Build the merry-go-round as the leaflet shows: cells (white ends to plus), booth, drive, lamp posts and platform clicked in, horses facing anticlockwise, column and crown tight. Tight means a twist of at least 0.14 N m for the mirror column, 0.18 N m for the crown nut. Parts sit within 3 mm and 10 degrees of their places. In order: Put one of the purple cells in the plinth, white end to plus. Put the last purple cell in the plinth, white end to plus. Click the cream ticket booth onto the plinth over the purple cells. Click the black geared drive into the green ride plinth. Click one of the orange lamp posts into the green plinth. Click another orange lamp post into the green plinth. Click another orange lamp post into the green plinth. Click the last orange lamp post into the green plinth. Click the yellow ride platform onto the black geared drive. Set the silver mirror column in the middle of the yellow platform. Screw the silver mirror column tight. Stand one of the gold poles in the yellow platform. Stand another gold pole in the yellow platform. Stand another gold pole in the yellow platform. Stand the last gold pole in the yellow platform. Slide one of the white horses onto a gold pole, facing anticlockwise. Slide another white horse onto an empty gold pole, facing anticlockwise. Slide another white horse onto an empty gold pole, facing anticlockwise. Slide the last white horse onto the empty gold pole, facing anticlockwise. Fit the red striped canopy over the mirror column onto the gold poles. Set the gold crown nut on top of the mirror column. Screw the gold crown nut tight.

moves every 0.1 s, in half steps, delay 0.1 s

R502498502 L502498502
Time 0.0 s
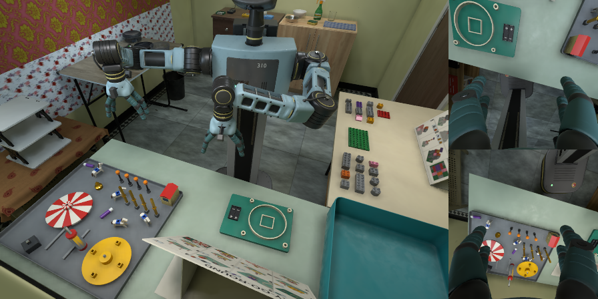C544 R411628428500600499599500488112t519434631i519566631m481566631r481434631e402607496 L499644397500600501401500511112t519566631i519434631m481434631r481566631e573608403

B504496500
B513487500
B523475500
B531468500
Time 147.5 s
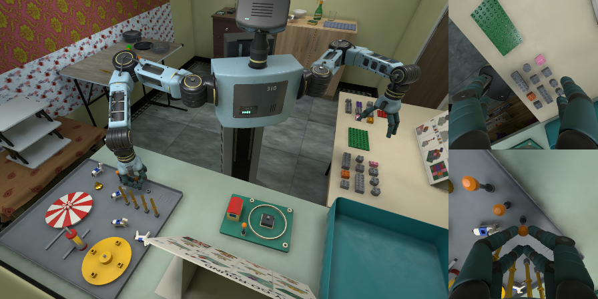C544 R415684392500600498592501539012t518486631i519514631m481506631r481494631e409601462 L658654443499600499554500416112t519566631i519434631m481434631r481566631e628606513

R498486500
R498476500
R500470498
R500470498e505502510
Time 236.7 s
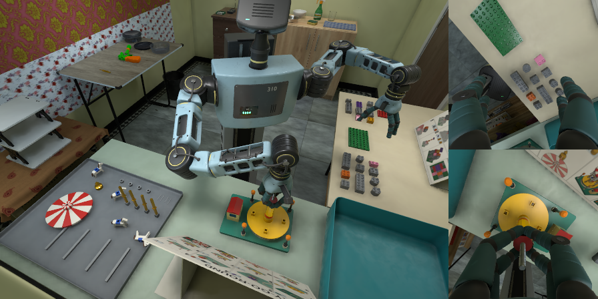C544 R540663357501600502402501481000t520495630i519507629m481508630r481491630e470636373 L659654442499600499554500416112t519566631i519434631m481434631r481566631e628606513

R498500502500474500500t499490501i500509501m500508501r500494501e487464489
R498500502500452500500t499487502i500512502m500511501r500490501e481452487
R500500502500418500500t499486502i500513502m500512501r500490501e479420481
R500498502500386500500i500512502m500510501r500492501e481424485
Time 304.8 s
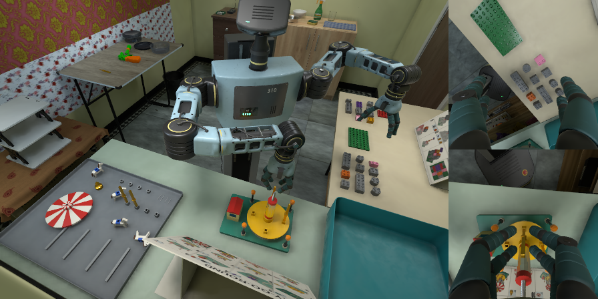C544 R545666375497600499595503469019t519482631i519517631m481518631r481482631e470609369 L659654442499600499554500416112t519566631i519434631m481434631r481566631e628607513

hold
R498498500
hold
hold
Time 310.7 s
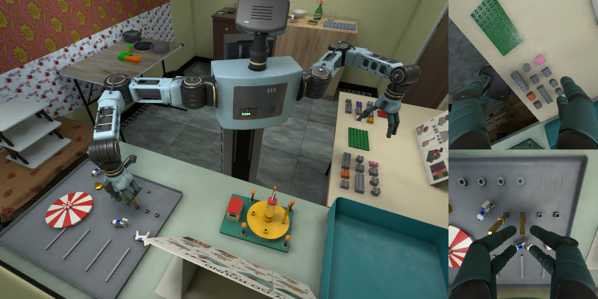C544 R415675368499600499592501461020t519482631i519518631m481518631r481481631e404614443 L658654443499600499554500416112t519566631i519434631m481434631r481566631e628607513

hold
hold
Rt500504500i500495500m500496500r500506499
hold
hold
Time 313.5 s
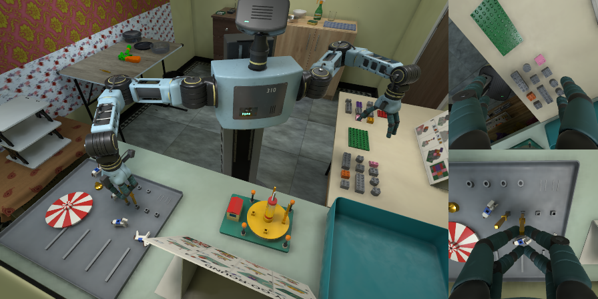C544 R415668368499600499592500461002t519489630i519507630m481506630r481495630e404615444 L658654443499600499554500416112t519566631i519434631m481434631r481566631e628607513

hold
hold
R510482497
R524464492
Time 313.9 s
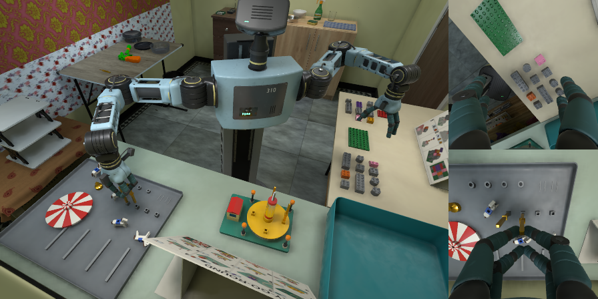C544 R416666368499600499592500461002t519489630i519507630m481506630r481495630e404615444 L658654443499600499554500416112t519566631i519434631m481434631r481566631e628607513

R553448484
R583444476
R610444468500498500500
R628448463
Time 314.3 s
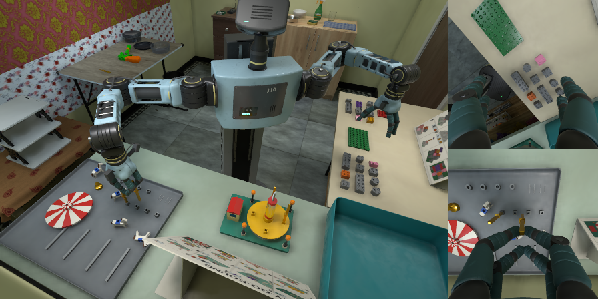C544 R424659366499600499592501461002t519489630i519507630m481506630r481495630e404614440 L658654443499600499554500416112t519566631i519434631m481434631r481566631e628607513

R636454460500496498500
R640462460502496498500
R642468462502496498500
R644476464500496498500
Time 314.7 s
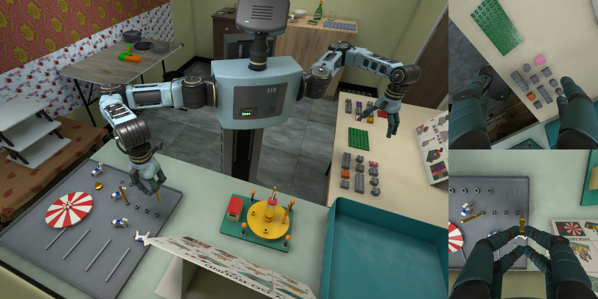C544 R446651360499600499593501463002t519489630i519507630m481506630r481495630e405613425 L658654443499600499554500416112t519566631i519434631m481434631r481566631e628607513

R646480464500496498500e546482380
R648484463500496498500e558474380
R648484461500496498500e568476381
R645488460500496498500e578478386
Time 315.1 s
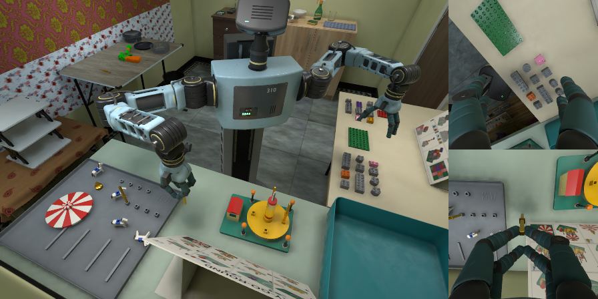C544 R469648354499600500594501465002t519489630i519507630m481506630r481495630e412610405 L659654442499600499554500416112t519566631i519434631m481434631r481566631e628607513

R646488462498494498500e590480391
R646492464e597480401
R646494466498496498500
R644498466500496498500
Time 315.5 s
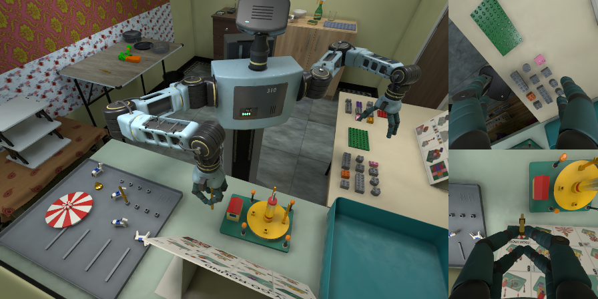C544 R493646348499600500594501467002t519489630i519507630m481506630r481495630e426606387 L659654442499600499554500416112t519566631i519434631m481434631r481566631e628607513

R646504468500496498500
R646510470498496498500
R644522470498496498500
R634534468e622504461
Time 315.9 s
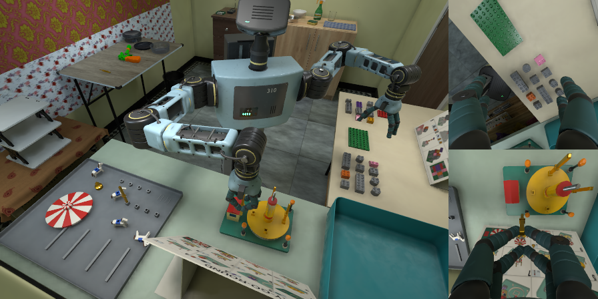C544 R519647343498600501595502469002t519489630i519507630m481506630r481495630e451605373 L659654442499600499554500416112t519566631i519434631m481434631r481566631e628607513

R606548474
R575558483
R541560491
R518554495
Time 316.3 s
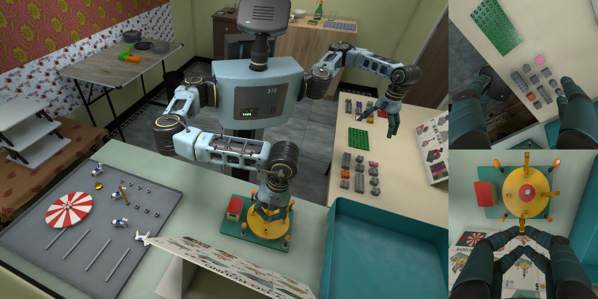C544 R534654340498600501595502470002t519489630i519507630m481506630r481495630e463606370 L659654442499600499554500416112t519566631i519434631m481434631r481566631e628607513

R504538498
R500522498
hold
hold
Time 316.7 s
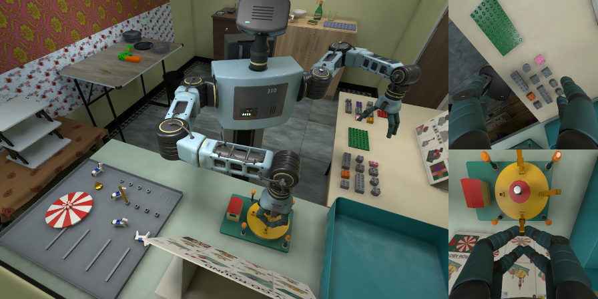C544 R535661339499600500595501470002t519489630i519507630m481506630r481495630e465609369 L659654442499600499554500416112t519566631i519434631m481434631r481566631e628607513

hold
R496500502
hold
hold
hold
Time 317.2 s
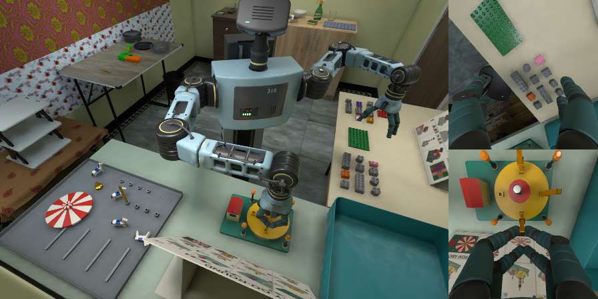C544 R535661339499600500595501470002t519489630i519507630m481506630r481495630e465610369 L659654442499600499554500416112t519566631i519434631m481434631r481566631e628607513

hold
hold
hold
R496498502
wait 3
R494502500500498498500
R492504501
R492506501
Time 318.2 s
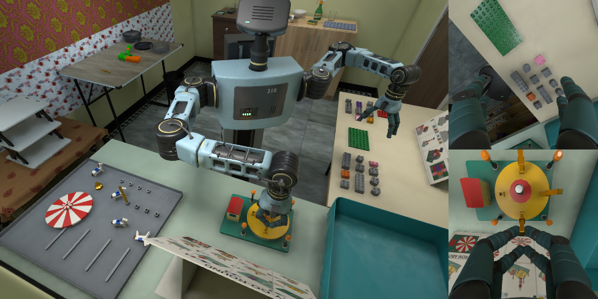C544 R535661339499600500596500470002t519489630i519507630m481506630r481495630e465610369 L659654442499600499554500416112t519566631i519434631m481434631r481566631e628607513

hold
hold
hold
hold
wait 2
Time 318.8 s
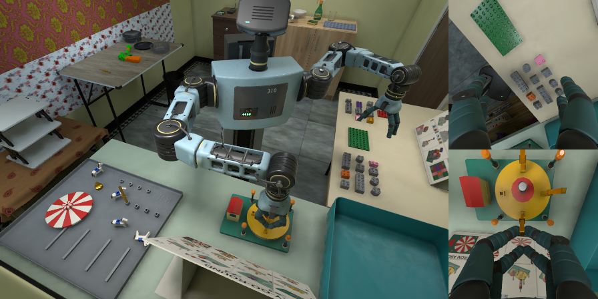C544 R534662339500600500596500471002t519489630i519507630m481506630r481495630e464610369 L659654442499600499554500416112t519566631i519434631m481434631r481566631e628607513

R498500502
R500502502498500498500
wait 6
R498502502502502500500
hold
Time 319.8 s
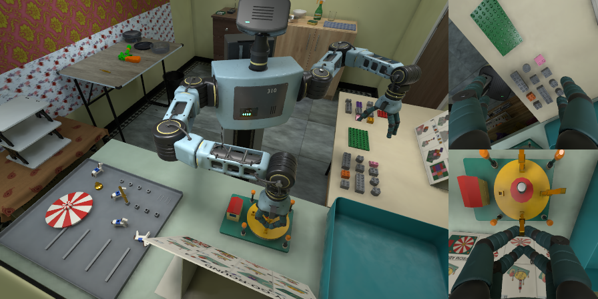C544 R534662339501600499596499471002t519489630i519507630m481506630r481495630e463610369 L659654442499600499554500416112t519566631i519434631m481434631r481566631e628607513

R500504500
R500506500
R498508500
R496508502
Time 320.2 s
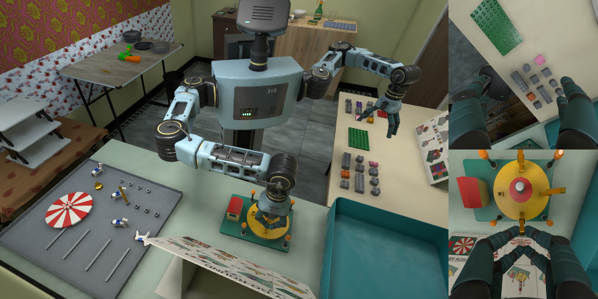C544 R535663339501600500595499470002t519489630i519507630m481506630r481495630e464611369 L659654442499600499554500416112t519566631i519434631m481434631r481566631e628607513

R496510504
R496510504
R498510502500500498500
R498510502
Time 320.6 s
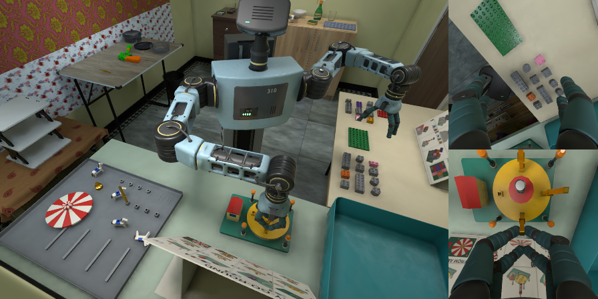C544 R534665339501600500595499470002t519489630i519507630m481506630r481495630e464612369 L659654442499600499554500416112t519566631i519434631m481434631r481566631e628607513

R498510500
R498508500
hold
R498498502
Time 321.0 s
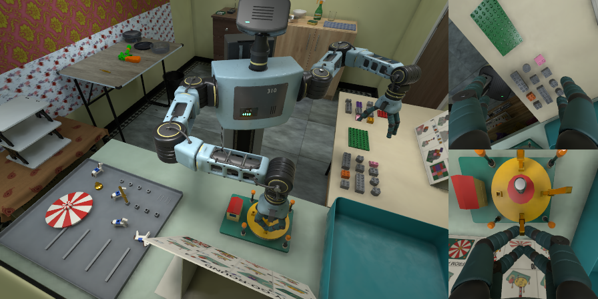C544 R534666339501600500595499470002t519489630i519507630m481506630r481495630e463612369 L659654443499600499554500416112t519566631i519434631m481434631r481566631e628607513

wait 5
Rt500505498i500490496m500491496r500509496
Rt500502500i500497499m500497499r500503499
R498500500t500499500i500501500m500501500r500499500
Rt500497500i500503500m500504500r500497500
Rt500495500i500507500m500507500r500494500
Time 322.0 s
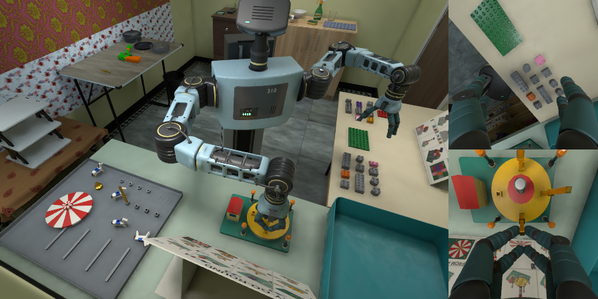C544 R534666339501600500595499470005t519488631i519509631m481508631r481494631e463612369 L659654442499600499554500416112t519566631i519434631m481434631r481566631e628607513

Rt500491500i500510500m500509500r500489500
Rt500495500i500508500
Rt500498500
Ri500501500m500503500
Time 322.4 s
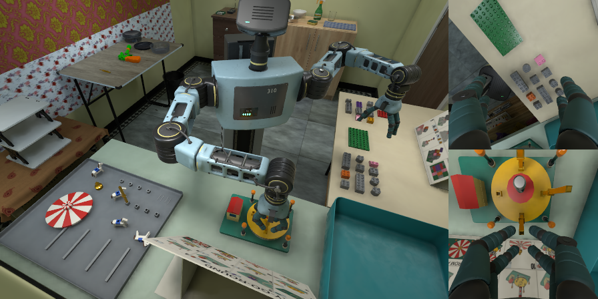C544 R534666339501600500595499470021t519481631i519517631m481516631r481484631e463612369 L659654442499600499554500416112t519566631i519434631m481434631r481566631e628607513

hold
R496500502r500499500
hold
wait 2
R498496502
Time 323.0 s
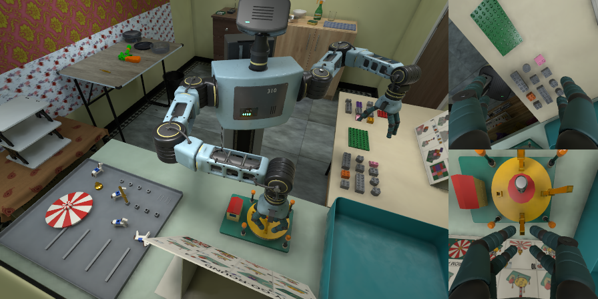C544 R534666339501600500595499470020t519482631i519518631m481518631r481482631e463613369 L659654442499600499554500416112t519566631i519434631m481434631r481566631e628607513

R498478502
R496458502
R488452505498502500500
R474460508500506500500
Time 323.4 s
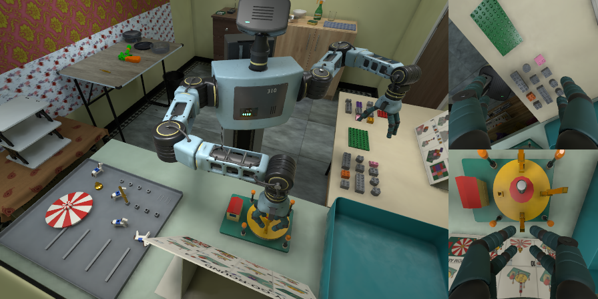C544 R534662339501600500595499470020t519482631i519518631m481518631r481482631e463611369 L659654442499600499554500416112t519566631i519434631m481434631r481566631e628607513

R441470520500514500500
R406476531500522500500
R377478541500532500500
R361480546502540502500e373492553
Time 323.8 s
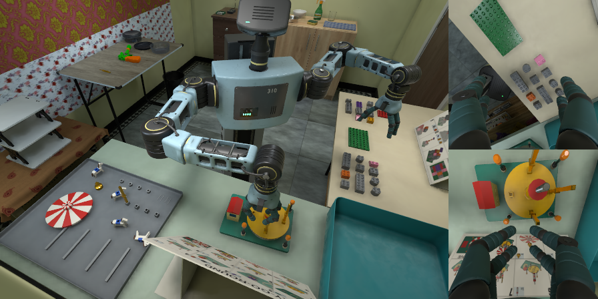C544 R525657342502600499593498463020t519482631i519518631m481518631r481482631e456610371 L659654442499600499554500416112t519566631i519434631m481434631r481566631e628607513

R357482548502546502500
R359484548504550502500
R363486546504552502500
R367488542504552502500
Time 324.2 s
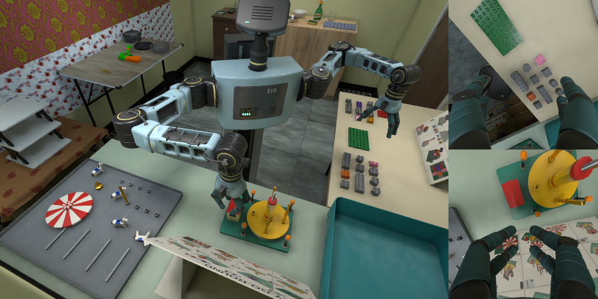C544 R502654349501600499581498441020t519482631i519518631m481518631r481482631e435609380 L659654442499600499554500416112t519566631i519434631m481434631r481566631e628607513

R373492541502552502500
R379498541502552502500
R383502540502554504500
R382502538502554504500
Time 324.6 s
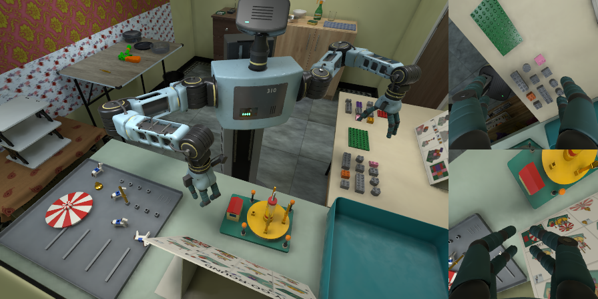C544 R482653354501600499560498420020t519482631i519518631m481518631r481482631e419610394 L659654442499600499554500416112t519566631i519434631m481434631r481566631e628607513

R380500537502554502500
R378500537502552502500
R376502539502552502500
R377506543502552502500
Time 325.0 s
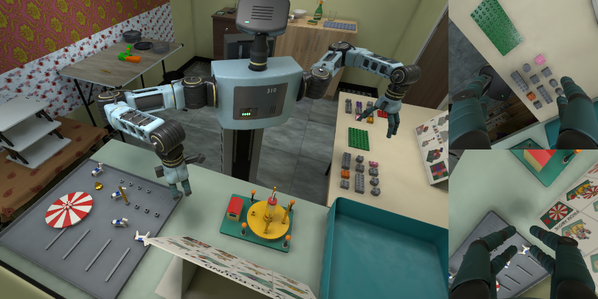C544 R463653360500600499535499406020t519482631i519518631m481518631r481482631e409612410 L659654442499600499554500416112t519566631i519434631m481434631r481566631e628607513

R377504543502554502500
R377502545502554502500e484514607
R371502545502554502500e491516605 Le502508500
R365506548500552502500e497518602 Le500498500
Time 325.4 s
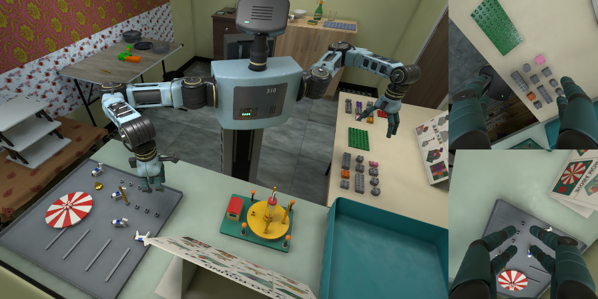C544 R443654366500600500506500400020t519482631i519518631m481518631r481482631e404613428 L658654443499600499554500416112t519566631i519434631m481434631r481566631e628607513

R361510546500552502500
R359518546500550504500
R361526546502546504500
R365534546502540504500e513510563
